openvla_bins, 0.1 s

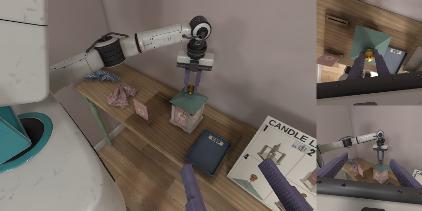R 109 99 247, -16 -67 72, 97 2 24, 128. L 141 -72 721, 3 68 73, 97 17 -20, 29. Base. Camera 1519, -4 -68 -74

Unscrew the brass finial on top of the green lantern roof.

128 128 128 128 128 128 255 128 128 128 126 100 98 46 128 128 128
